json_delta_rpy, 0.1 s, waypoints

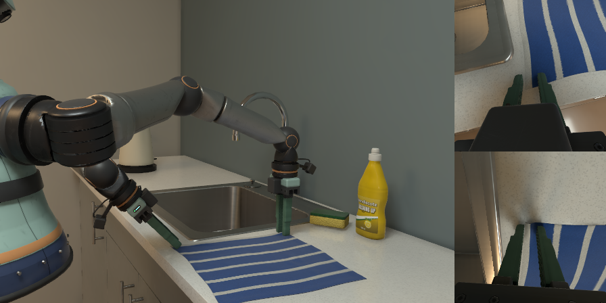R 500 -493 923, 0 -1 -100, -75 -66 0, 18. L 322 -271 926, 40 -56 -73, -81 -58 0, 22. Camera -531 -649 1260, 95 28 -13, 29 -96 2

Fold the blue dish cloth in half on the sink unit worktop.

{"right": {"position": {"x": -1.7, "y": -1.3, "z": -3.0}, "rotation": {"roll": 0.5, "pitch": -0.4, "yaw": -0.2}, "grip": 0.14}, "left": {"position": {"x": -1.7, "y": -1.2, "z": -2.9}, "rotation": {"roll": 0.7, "pitch": 0.3, "yaw": -0.3}, "grip": 0.15}}
